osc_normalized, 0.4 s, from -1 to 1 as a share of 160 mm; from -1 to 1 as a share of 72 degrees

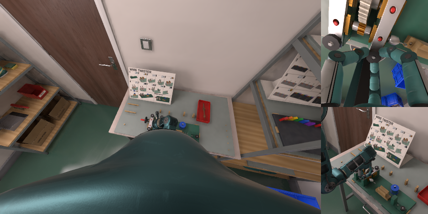R 345 30 123, -1 0 -100, -29 -96 0, 22, tips 0 -20 151, 16 9 151, -16 10 151. Base. Camera 96 4 919, 50 3 -87, 7 -100 0

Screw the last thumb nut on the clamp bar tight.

[0.004, -0.001, 0.007, 0.003, -0.003, -0.492, 0.91, 0.000, 0.025, -0.020, -0.026, -0.013, -0.026, 0.025, -0.012, -0.031, 0.000, 0.000, 0.000]
